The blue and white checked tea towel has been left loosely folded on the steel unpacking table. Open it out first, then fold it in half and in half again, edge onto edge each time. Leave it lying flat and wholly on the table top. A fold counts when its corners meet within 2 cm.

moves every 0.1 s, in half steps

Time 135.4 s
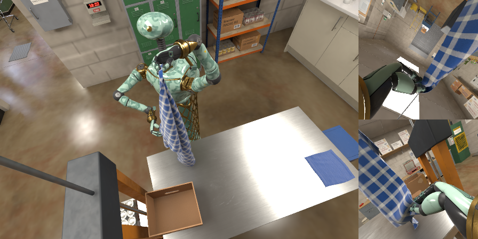C556 R446730381583524450448500415000t514532605i518540605m504538606e378695440 L473588360490483402599501490000t513465605i519457606m503462605e523641405

R487488497498510507500 L516508484509466505500
R487488497498510510500 L523508481509468511500e491498495
R487488497496508511500 L531508474508470516500e491504486
R487486497495508512500 L535512471510472518500e494504490
R486486496495508512500 L535512471511472519500e495502494
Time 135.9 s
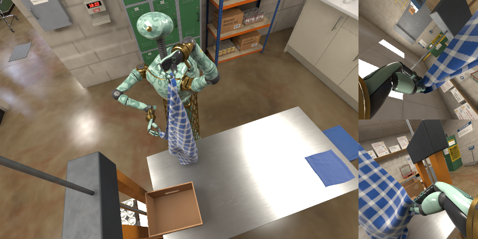C556 R442727379575531442441492420000t514532605i518540605m504538606e378692438 L482591352521494402597514520000t513465605i519457606m503462605e522641405

R486486496495508512500 L537510472509470521500e493500495
R486484496496508514500 L537510472509470521500
R487484497496508514500 L535510471509470521500
R487486497495508512500 L535510471509472521500
R486486496495506512500 L537510469509472521500
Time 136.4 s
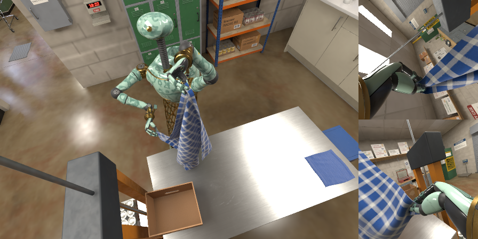C556 R438723377567537435437481424000t514532605i518540605m504538606e379687437 L494595342547510412583529548000t513465605i519456606m503462605e520640405

R486486496493506514500e502494499 L538510468509470521500
R486484496494508515500 L540512470509472521500
R485482494494508515500 L541512471508474522500
R487474490493506516500 L550516469505478525500
R486466486493506519500 L561522467501482526500
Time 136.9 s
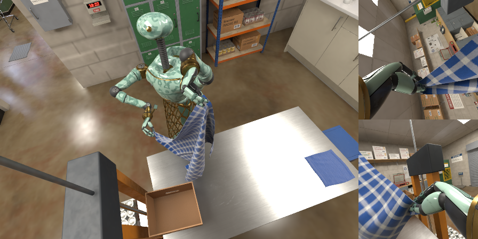C556 R434717374556543429437467430000t514532605i518540605m504538606e379683437 L507600332562529427561541568000t513465605i519456606m503462605e515639404

R486456483491504523500 L574526467495488525500
R485448479489502527500 L584532466492492525500e538536476
R484442474490502529500 L590536467489496527500e543542477
R484438472490504529500 L588538468487498529500e546544483
R484436469487502529500 L585544471487498529500
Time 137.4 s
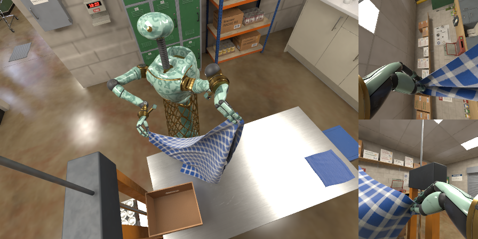C556 R429702366542550424447445435000t514532605i518540605m504538606e381670438 L531610321556539427544561566000t513465605i519456606m503462605e526648399

R486436465486502530500 L583548475486496530500
R489434459487502531500 L581554479486496530500
R493432457490502532500 L580560480487498529500
R496430454489504530500 L580564483487498531500
R500430450487504531500 L578566484487496531500
